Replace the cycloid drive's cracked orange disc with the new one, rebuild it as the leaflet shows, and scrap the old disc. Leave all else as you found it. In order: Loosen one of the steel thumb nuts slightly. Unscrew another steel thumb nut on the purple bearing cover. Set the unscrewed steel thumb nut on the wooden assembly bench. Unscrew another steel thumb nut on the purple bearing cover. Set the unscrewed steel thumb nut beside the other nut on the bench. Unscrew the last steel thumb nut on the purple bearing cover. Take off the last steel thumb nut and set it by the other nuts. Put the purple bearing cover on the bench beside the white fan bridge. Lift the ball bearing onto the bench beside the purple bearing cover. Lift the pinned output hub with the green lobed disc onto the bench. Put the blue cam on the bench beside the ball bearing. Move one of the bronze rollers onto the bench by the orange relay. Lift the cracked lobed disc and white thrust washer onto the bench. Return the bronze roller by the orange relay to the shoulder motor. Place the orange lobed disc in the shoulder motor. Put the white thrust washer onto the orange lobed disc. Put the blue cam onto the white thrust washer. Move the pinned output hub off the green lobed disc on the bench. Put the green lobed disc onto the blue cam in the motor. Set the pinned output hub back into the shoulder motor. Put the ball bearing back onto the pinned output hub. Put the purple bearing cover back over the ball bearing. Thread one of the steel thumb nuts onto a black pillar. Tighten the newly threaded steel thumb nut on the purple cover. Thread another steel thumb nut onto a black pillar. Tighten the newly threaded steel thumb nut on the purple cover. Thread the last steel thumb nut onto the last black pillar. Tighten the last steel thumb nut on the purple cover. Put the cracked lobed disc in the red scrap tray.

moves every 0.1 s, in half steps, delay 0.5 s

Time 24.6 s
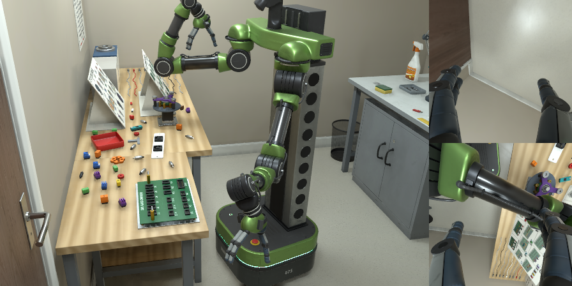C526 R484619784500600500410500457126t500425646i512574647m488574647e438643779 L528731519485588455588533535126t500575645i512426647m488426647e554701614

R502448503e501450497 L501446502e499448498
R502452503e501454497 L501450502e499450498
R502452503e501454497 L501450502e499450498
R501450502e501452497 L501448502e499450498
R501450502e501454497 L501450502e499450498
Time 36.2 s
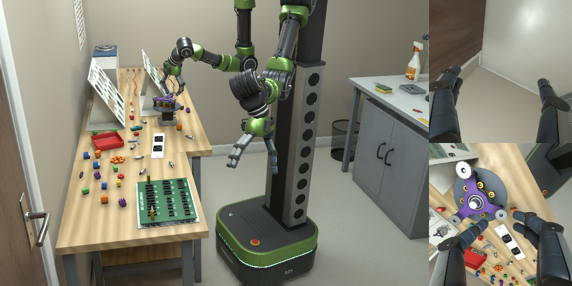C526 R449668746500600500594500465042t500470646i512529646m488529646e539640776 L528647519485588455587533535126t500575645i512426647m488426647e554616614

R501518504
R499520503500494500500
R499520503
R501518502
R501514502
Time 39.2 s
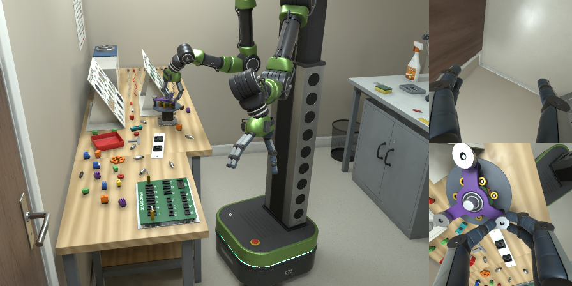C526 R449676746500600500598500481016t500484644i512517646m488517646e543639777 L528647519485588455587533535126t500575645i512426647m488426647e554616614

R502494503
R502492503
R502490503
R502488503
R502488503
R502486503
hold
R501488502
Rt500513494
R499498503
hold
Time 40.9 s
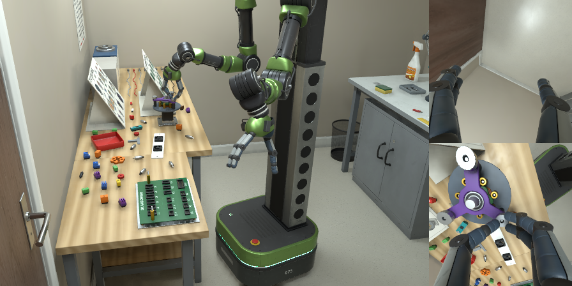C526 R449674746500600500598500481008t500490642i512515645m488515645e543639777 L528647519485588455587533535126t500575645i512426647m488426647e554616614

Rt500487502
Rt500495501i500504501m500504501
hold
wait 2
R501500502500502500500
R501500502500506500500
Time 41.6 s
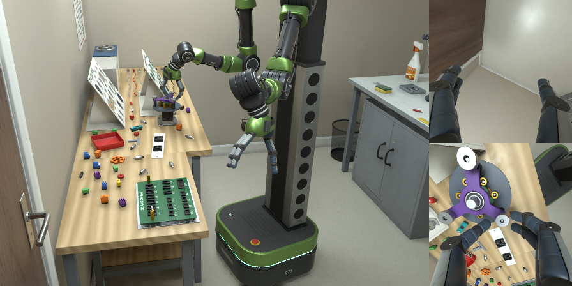C526 R449674746500600500598500481036t500473645i512526646m488526646e543639777 L528647519485588455587533535126t500575645i512426647m488426647e554616614

R501500502500514500500
R502502503500524500500
R501502504500532500500
R502504503499536498500
R501502502500538500500
R501502502500538500500
R499502503500538500500
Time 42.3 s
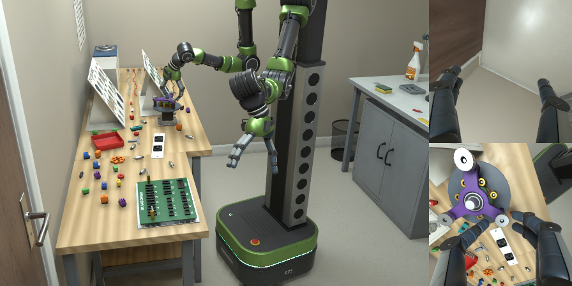C526 R449674746500600500597500475038t500472646i512527647m488527647e542639777 L528647519485588455587533535126t500575645i512426647m488426647e554616614

R501504504500538500500
R501504504500540500500
R502502503500540500500
R502502503500538500500
R502502503500538500500
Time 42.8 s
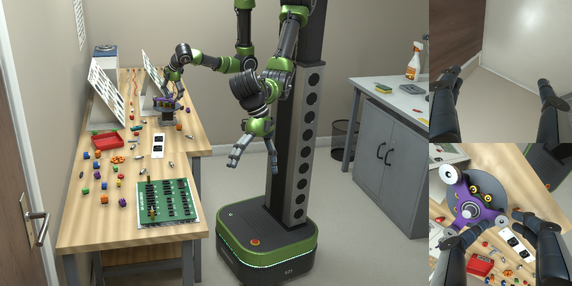C526 R449675746500600500586500449038t500472646i512527647m488527647e539640776 L528647519485588455587533535126t500575645i512426647m488426647e554616614

R502502503500536500500
R501502502500532500500
R499502503500524500500
hold
hold
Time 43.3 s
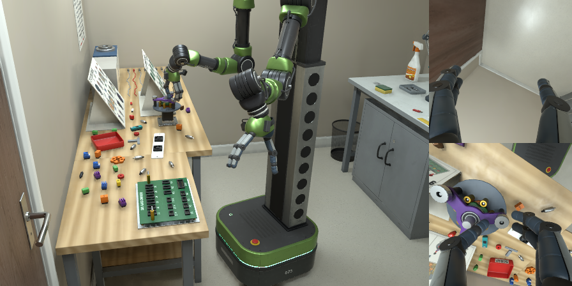C526 R449676746500600500567500426038t500472646i512527647m488527647e535640774 L528647519485588455587533535126t500575645i512426647m488426647e554616614

hold
Rt500505500i500495500m500495500
Rt500506500i500494500m500494500
Rt500506500i500494500m500494500
Rt500506500i500494500m500494500
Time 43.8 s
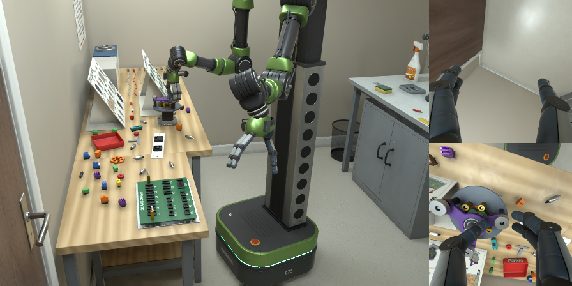C526 R449676746500600500551500414038t500472646i512527647m488527647e532640772 L528647519485588455587533535126t500575645i512426647m488426647e554616614

Rt500506500i500494500m500494500
Rt500506500i500494500m500494500
Rt500506500i500494500m500494500
Rt500501499i500499499m500494499
Rt500506498i500494498m500494498
Rt500517492i500485494m500486494
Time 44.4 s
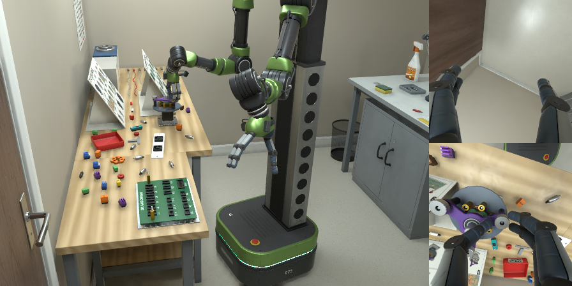C526 R449676746500600500551500414025t500479646i512520647m488520647e532640772 L528647519485588455587533535126t500575645i512426647m488426647e554616614

Rt500523489i500481492m500482492
hold
hold
R501498502500496500500i500482492m500482492
R501498502500488500500t500521489
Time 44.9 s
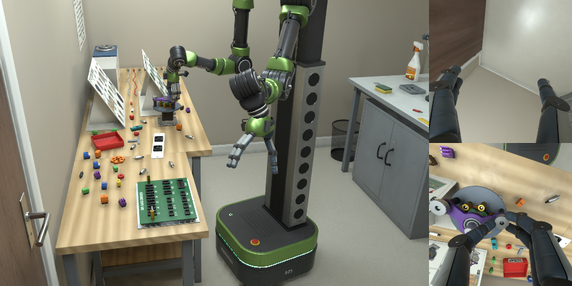C526 R449676746500600500551500414013t500485645i512515647m488514647e532640772 L528647519485588455587533535126t500575645i512426647m488426647e554616614

R501498502500478500500t500522489i500481492m500482492
R501498502500470500500
R501498502500466500500t500523488i500481491m500481491
R502498503500466500500i500480491
R502498503500464500500t500524487
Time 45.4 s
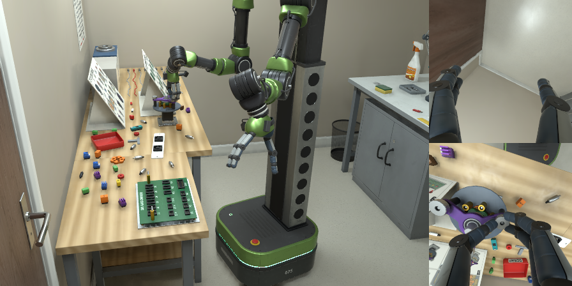C526 R449676746500600500552500414009t500487644i512513646m488512646e532640772 L528647519485588455587533535126t500575645i512426647m488426647e554616614

R501498502498464501500t500527485i500478489m500478489
R501498502498464501500t500527484i500477489
R502498503498466501500
R502498503500466500500
R502498503500464500500
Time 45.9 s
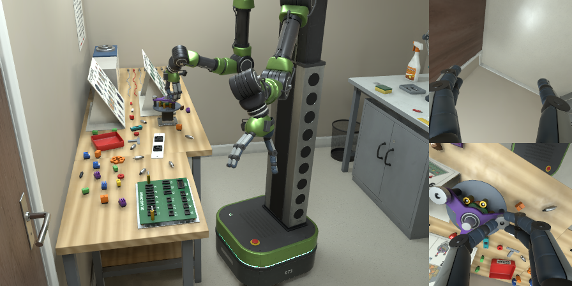C526 R449676746500600500569500428008t500487644i512513646m488512646e535640774 L528646519485588455587533535126t500575645i512426647m488426647e554616614

R501498502501464502500
R501498502501464502500
R501498502500466500500
R501498502498466501500
R502498503498472501500
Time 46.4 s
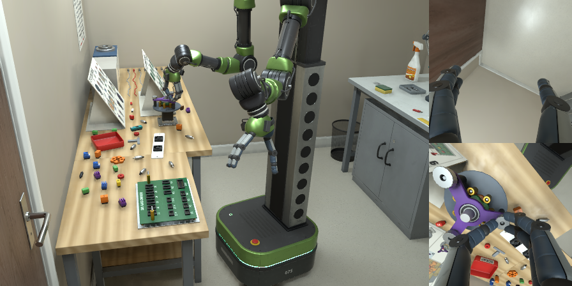C526 R449676746500600500586500449008t500488644i512513646m488512646e539640776 L528646519485588455587533535126t500575645i512426647m488426647e554616614

R502498503498478501500
R502498503500488500500
hold
hold
hold
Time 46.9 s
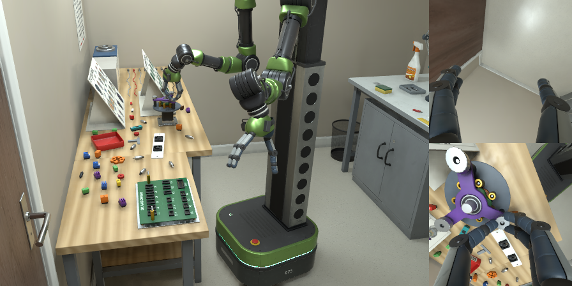C526 R449676746500600500597500474008t500488644i512513646m488512646e542639777 L528646519485588455587533535126t500575645i512426647m488426647e554616614

Rt500514494i500488495m500488495
Rt500499500i500499500m500499500
Rt500499500i500501500m500501500
Rt500498500i500503500m500502500
Rt500498499i500504499m500503499
Rt500493500i500508500m500508500
Rt500485500i500513500m500515499
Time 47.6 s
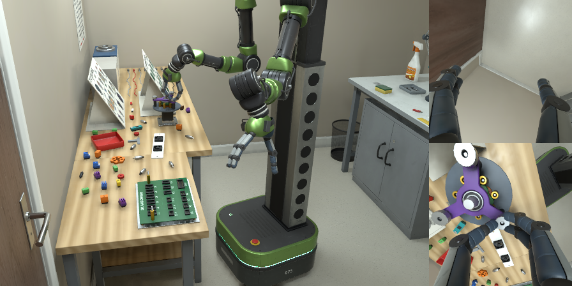C526 R449676746500600500599500484008t500488644i512513646m488512646e543639777 L528647519485588455587533535126t500575645i512426647m488426647e554616614

Rt500489501i500510500m500513500
Ri500506500m500507500
Rm500501501
hold
Rm500499500
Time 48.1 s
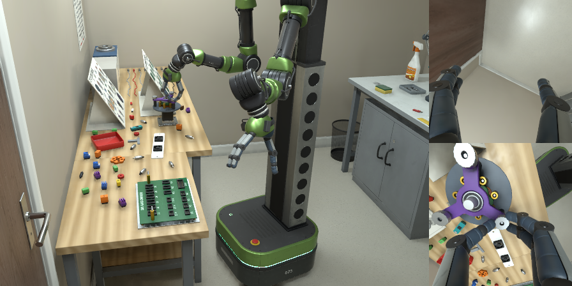C526 R449676746500600500599500484018t500482644i512518646m488517646e544639777 L528647519485588455587533535126t500575645i512426647m488426647e554616614

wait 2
R501496502 L502494503
R501484502e499486498 L502482503e500486500
R501468502e499468498 L502466503e500468500
R501452502e499454498 L499450503e499452498
R502440503e496450498 L501438504e498446497
R501438504e496450498 L501436504e498446497
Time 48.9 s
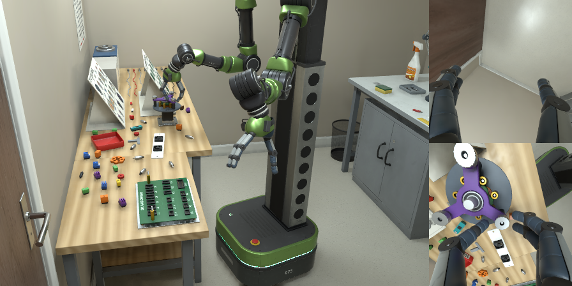C526 R449676746500600500599500484039t500471645i512528646m488528646e544639777 L528647519485588455587533535126t500575645i512426647m488426647e554616614

R499444503e497450499 L501442502e499446498
R499448503e497450499 L501446502e499448498
R501452502e499450498 L501450502e499450498
R501450502e500450500 L501448504e500450500
R501448502e499450498 L501446504e500448500
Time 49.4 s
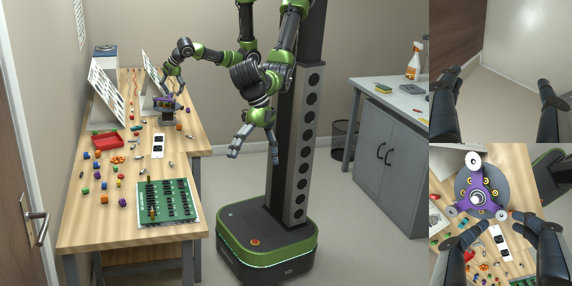C526 R449667746500600500599500484039t500471645i512528646m488528646e543633777 L528637519485588454587533535126t500575645i512426647m488426647e554609614

R501448504e499450498 L501446504e500448500
R501456504e500450500 L502454503e500450500
R501472504e503458501 L502468503e501460502
R501488502
hold
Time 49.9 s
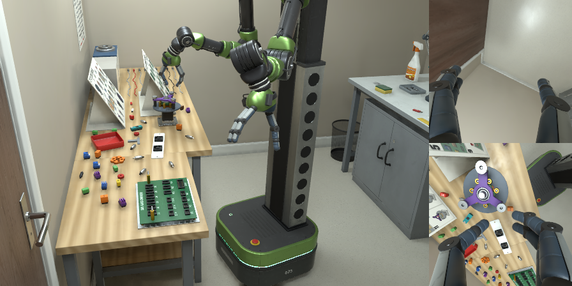C526 R449655746500600500599500484039t500471645i512528646m488528646e543621777 L528626518485588455587533535126t500575645i512426647m488426647e554597614

R501498502 L499498503
hold
hold
hold
B500502500
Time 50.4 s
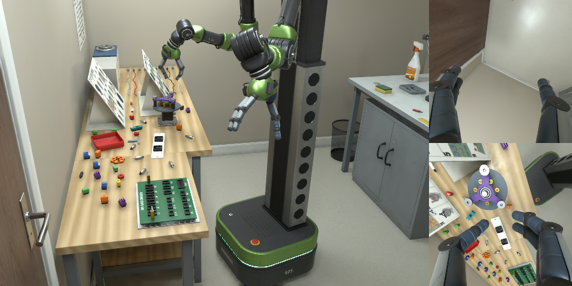C526 R449648746500600500599500484039t500471645i512528646m488528646e544611777 L528618519485588455587533535126t500575645i512426647m488426647e554588614

L502496503 B500508500
B500518500
B500529500
B500539500
B500546500
B500552500
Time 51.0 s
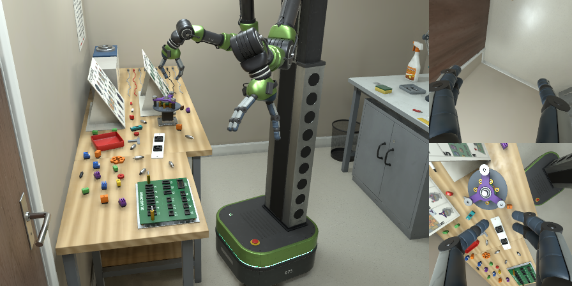C526 R449648746500600500599500484039t500471645i512528646m488528646e544611777 L528618519485588455588533535126t500575645i512426647m488426647e554588614

B500556500
B500558499
B500557499
B500555500
B500552500
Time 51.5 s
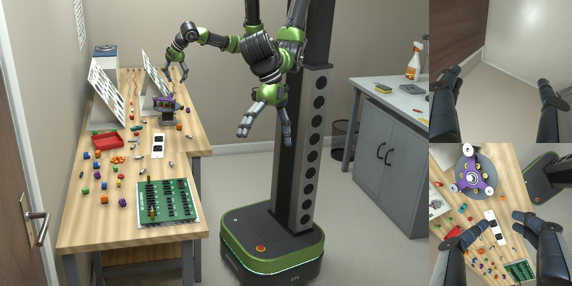C526 R456648731500600500599500484039t500471645i512528646m488528646e551611762 L535618504485588454588533535126t500575645i512426647m488426647e561588599

B500547500
B500539500
B500530500
B500520500
B500510500
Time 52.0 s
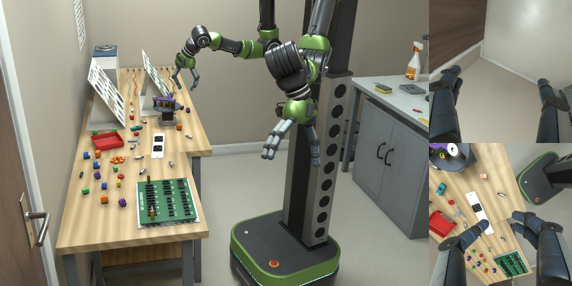C526 R469648703500600500599500484039t500471645i512528646m488528646e564611735 L548619476485588455588533535126t500575645i512426647m488426647e574588572

hold
hold
hold
hold
hold
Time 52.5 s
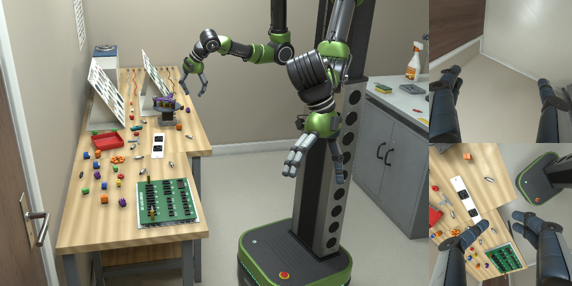C526 R478648686500600500599500484039t500471645i512528646m488528646e572611717 L557619458485588455587533535126t500575645i512426647m488426647e583588555

hold
hold
hold
hold
hold
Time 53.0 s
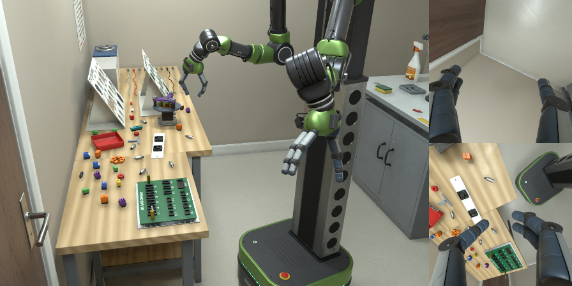C526 R478648687500600500599500483039t500471645i512528646m488528646e572611717 L556618459485588454588533535126t500575645i512426647m488426647e583588554

hold
hold
R499498503
R492500506501504504500
R476500512500508510500
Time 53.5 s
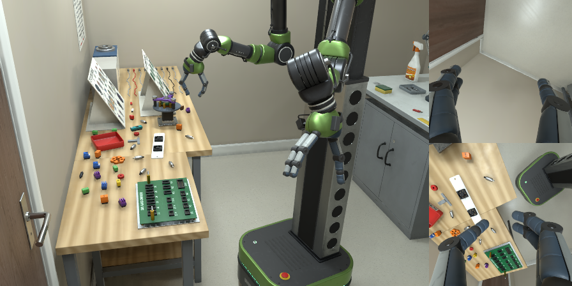C526 R478648686500600500599500484039t500471645i512528646m488528646e573611717 L557618458485588455588533535126t500575645i512426647m488426647e583588554

R460498520500514517500
R442496528499518527500
R427492536500520534500
R415488542501522540500
R405480546501522548500
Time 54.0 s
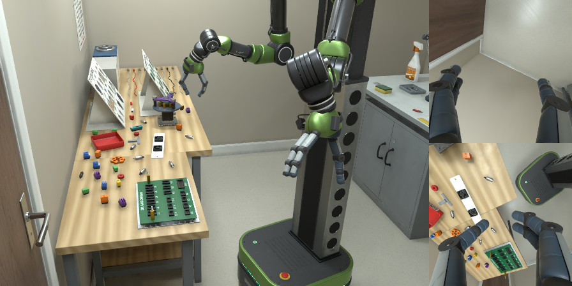C526 R477648686500600500599501483039t500471645i512528646m488528646e572611717 L557619458485588455588533535126t500575645i512426647m488426647e583588554

R396474550500520553500
R392464551501514558500
R393458550503508561500
R398454542503498561500
R406456529504488558500
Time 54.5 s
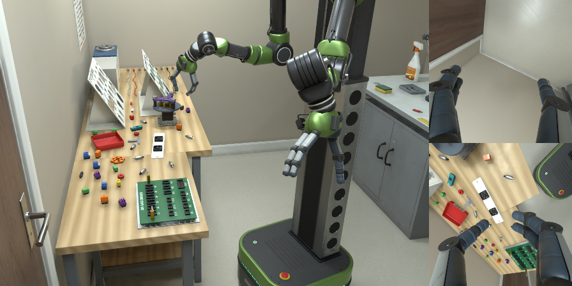C526 R463647692479598502593520470039t500471645i512528646m488528646e571612716 L557618458485588455588533535126t500575645i512426647m488426647e583588554

R415464515505478553500
R430478497505466543500
R446498482504456531500
R465524471503450515500
R481548472504448502500
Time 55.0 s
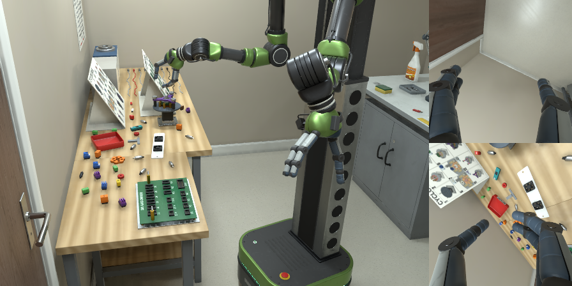C526 R439639702441580506573557462039t500471645i512528646m488528646e568612714 L557618458485588455588533535126t500575645i512426647m488426647e583588554

R482552495510450490500
R475546534516460481500
R471546574522470472500
R478552605525480463500
R493556627525488456500
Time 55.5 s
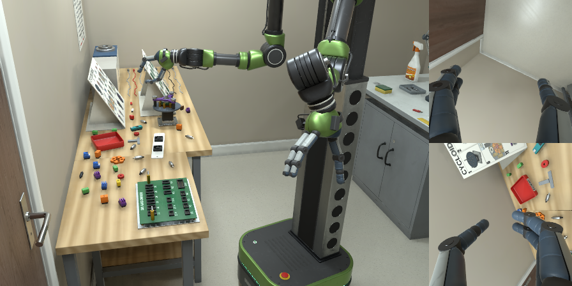C526 R423635701420560490561577481039t500471645i512528646m488528646e564612712 L557618458485588455588533535126t500575645i512426647m488426647e583588554

R512558640524496450500
R529556648521504446500
R544552652517512444500
R556542651515518444500
R563532644513522445500
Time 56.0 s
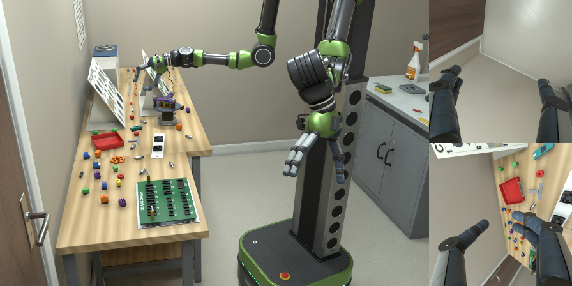C526 R418647708435572477573568510039t500471645i512528646m488528646e552612713 L557618458485588455588533535126t500575645i512426647m488426647e583588554

R567522631512522450500
R565514615511524456500
R562508596508522463500
R554502577507520468500
R543500558505516475500
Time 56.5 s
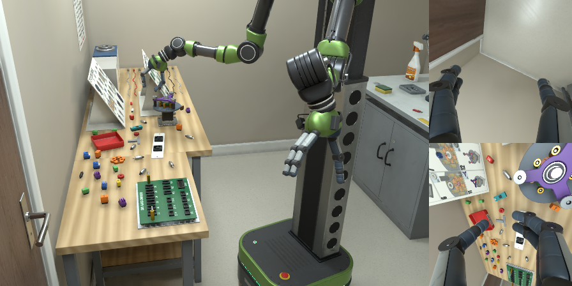C526 R425660741469595490594532514039t500471645i512528646m488528646e540610719 L557618459485588455588533535126t500575645i512426647m488426647e583588554

R530496540503512483500
R516498520
hold
hold
hold
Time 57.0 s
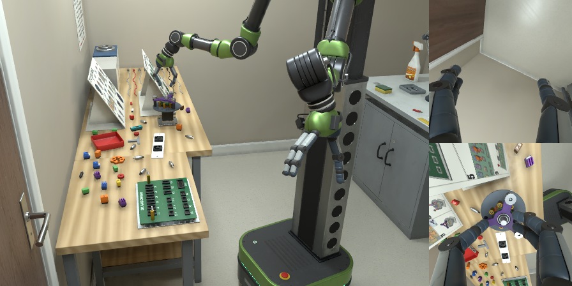C526 R440663766501600498600499498039t500471645i512528646m488528646e533607726 L557618459485588455588533535126t500575645i512426647m488426647e583588554

hold
hold
R503498501
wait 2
R502500499
hold
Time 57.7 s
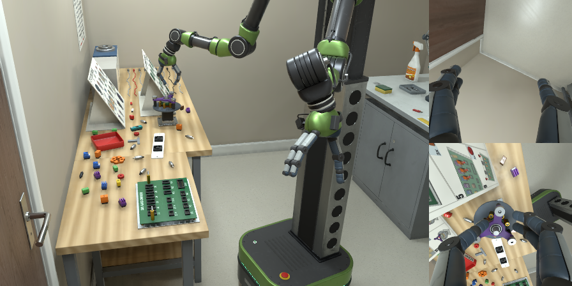C526 R444663771509600499599491493039t500471645i512528646m488528646e532606728 L557618459485588455588533535126t500575645i512426647m488426647e583588554

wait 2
R501502502t500502500i500498500m500498500
R501504502t500512497i500491498m500490498
R501508502t500504499i500497499m500497499
R501512502t500515495i500488497m500488497
R502518503t500495502i500503501m500503501
R502524503501500502500
R503530501t500491503i500506502
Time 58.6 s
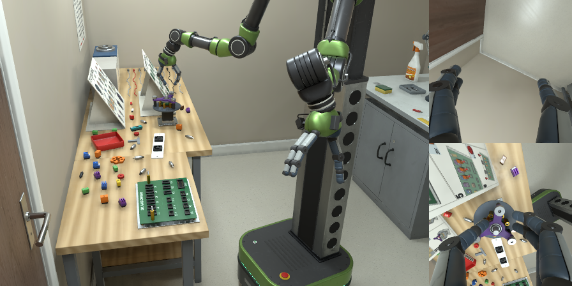C526 R444663771509600499599491493037t500473645i512527646m488527646e532607728 L557618459485588455588533535126t500575645i512426647m488426647e583588554

R504532499
R503532498
R503530501
R501524502499500503500
R501520502
